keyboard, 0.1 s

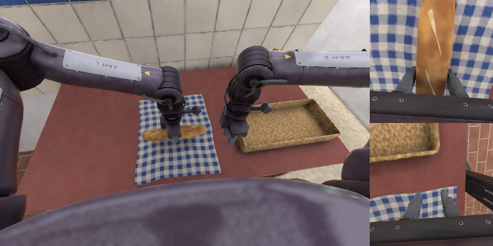R 164 491 229, 3 98 -20, 12 -21 -97, 36. L -44 544 273, 0 100 0, 12 0 -99, 54. Base. Camera 595, 0 86 51, 100 0 0

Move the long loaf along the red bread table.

L> f9 x1
